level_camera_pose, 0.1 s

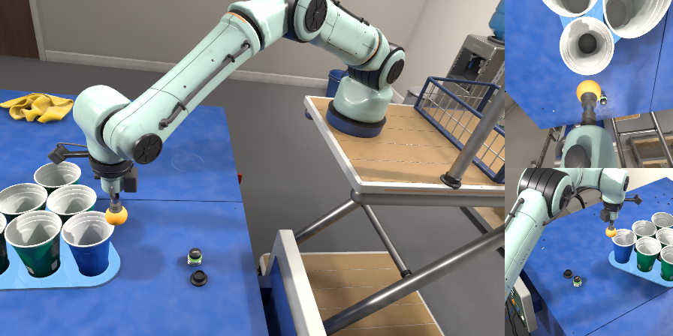R -177 494 494, 1 100 0, -16 0 99, 0. Camera 677, 10 58 81, 99 -17 0
R456623373501600500484500599000

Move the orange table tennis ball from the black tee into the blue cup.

R445626374500600500484500599000
